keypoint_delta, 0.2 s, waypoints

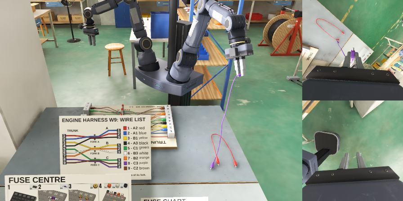R -447 547 1718, 0 100 -1, -87 0 49, 23. L 398 433 932, 13 87 -47, 55 -46 -70, 12. Base. Camera 878, 0 52 85, 100 0 0

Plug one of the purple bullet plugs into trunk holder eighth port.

R500500499497500503504500498 L504485502496506509508496493 B500500500
